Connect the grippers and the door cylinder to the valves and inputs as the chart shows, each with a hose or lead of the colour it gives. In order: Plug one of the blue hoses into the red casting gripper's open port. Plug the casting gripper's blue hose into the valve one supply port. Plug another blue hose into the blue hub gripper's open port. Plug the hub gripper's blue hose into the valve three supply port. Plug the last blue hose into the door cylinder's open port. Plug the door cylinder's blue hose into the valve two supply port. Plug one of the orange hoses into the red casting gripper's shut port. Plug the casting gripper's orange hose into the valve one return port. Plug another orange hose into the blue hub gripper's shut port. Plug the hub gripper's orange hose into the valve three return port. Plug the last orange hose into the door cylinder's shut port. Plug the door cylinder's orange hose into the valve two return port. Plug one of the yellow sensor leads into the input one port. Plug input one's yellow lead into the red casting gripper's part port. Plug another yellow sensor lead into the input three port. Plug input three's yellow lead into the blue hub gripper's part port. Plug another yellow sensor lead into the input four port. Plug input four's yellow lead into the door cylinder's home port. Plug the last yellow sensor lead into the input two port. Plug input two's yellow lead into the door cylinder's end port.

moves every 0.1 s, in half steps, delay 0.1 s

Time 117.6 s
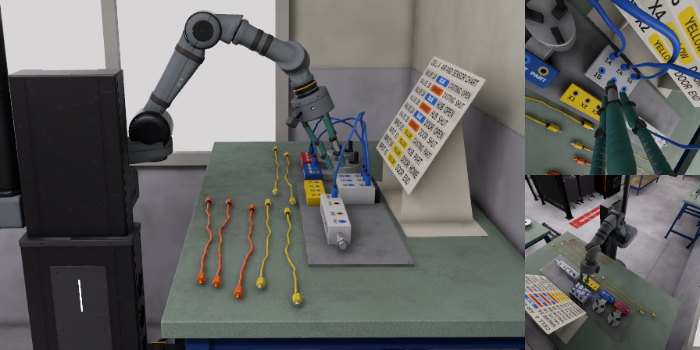C517 R547618670538592500592462490029e462530668

R442482498523522525500
R440484499522522523500
R440484499522520523500
R440486497523520525500
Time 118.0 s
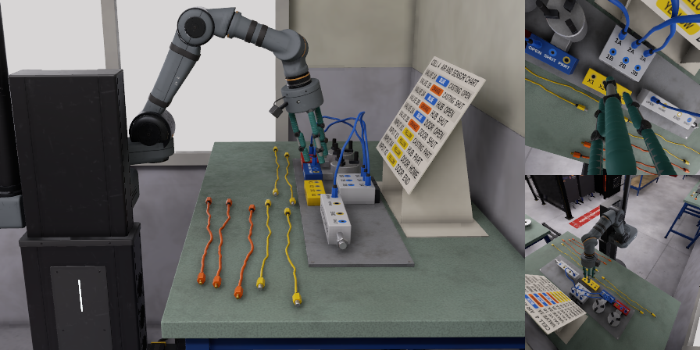C517 R534613670523597510593481470049e459528664

R441488494523522525500
R441492491523522525500
R440492492522520523500
R441494491521520525500
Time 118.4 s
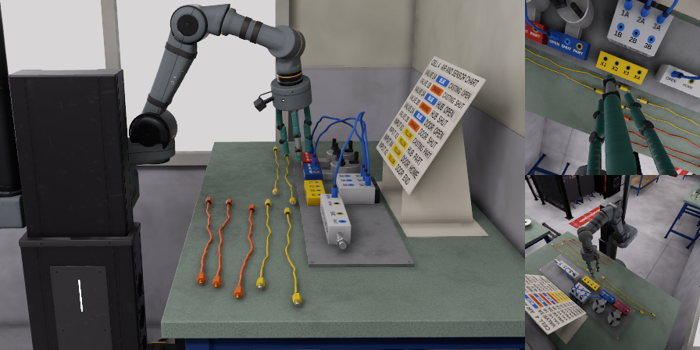C517 R519610669507596526587506452052e455526657

R440496489522522526500
R440496489523522525500
R441496487522522523500
R442498485522522523500
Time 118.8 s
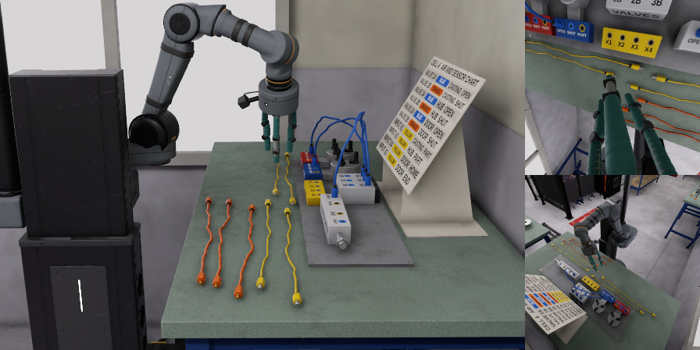C517 R506609667497591541575529441052e453525651

R441500487522520523500
R441502484522520523500
R441502484523520525500
R441506484523520525500
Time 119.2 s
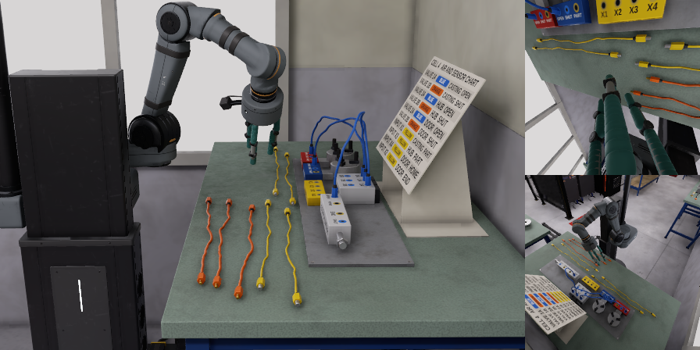C517 R494609665491583555561548437052e451524646

R443512483521522525500
R444520484521522525500
R445526483521520525500
R448532483521520525500
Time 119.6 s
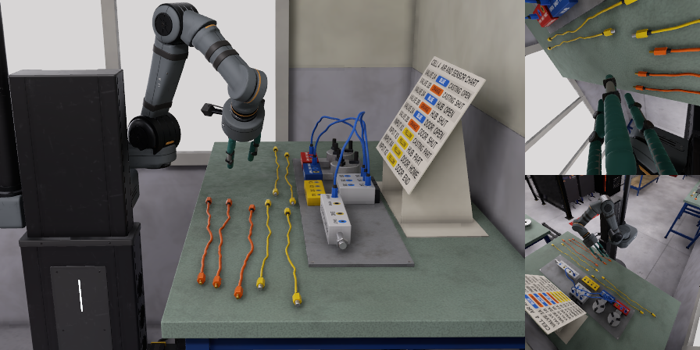C517 R480612661488569572537570439052e451526634

R452536486522520523500
R456542488521520522500
R461548487518520521500
R465556489514516519500
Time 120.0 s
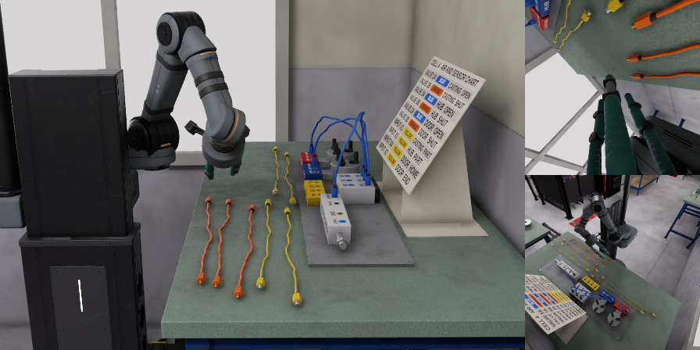C517 R469621658491553584515584448052e456532617

R468560491511512515500e518554430
R475552493
R482538496498500501500
R490520497
